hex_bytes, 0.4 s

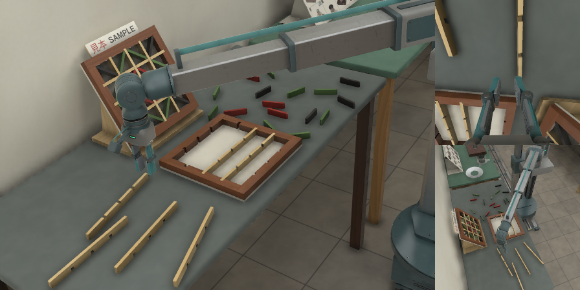R -267 840 1175, 0 100 0, -88 0 48, 24. Camera 910, -5 56 83, 100 9 0

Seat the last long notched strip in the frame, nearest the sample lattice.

90E8CC8A48097F07DABF7
